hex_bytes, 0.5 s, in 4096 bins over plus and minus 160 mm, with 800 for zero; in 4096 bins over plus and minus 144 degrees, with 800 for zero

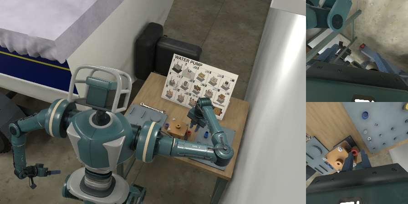R 306 1341 1091, -8 100 4, 75 9 -66, 23. L -522 1726 1025, 61 64 46, -79 46 41, 110. Base. Camera 2283, 4 72 69, 100 -6 0

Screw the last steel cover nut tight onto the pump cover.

7EDA79C0C8117EA6D6CA5800800800800800800000800800800
